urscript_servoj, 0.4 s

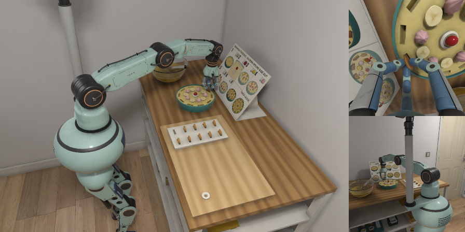R joints -19 70 31 -1 76 -117, 661 229 68, -3 -1 -100, -72 69 1, 8, tips 0 -12 145, 12 6 146, -9 5 146. Torso joints 320. Base. Camera 104 -980 921, 21 74 -63, 96 -27 0
servoj([-0.3320, 1.2235, 0.5469, -0.0244, 1.3321, -2.0438])
rq_move(240)
set_thumb([0.000, -0.012, 0.145])
set_index([0.012, 0.006, 0.146])
set_middle([-0.009, 0.005, 0.146])
set_torso([0.320])
set_base([0.000, 0.000, 0.0000])

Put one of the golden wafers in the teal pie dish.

servoj([-0.3316, 1.2434, 0.5382, -0.0245, 1.3206, -2.0438])
rq_move(255)
set_thumb([0.001, -0.010, 0.144])
set_index([0.003, 0.001, 0.142])
set_middle([-0.005, 0.006, 0.144])
set_base([0.000, 0.000, -0.0001])
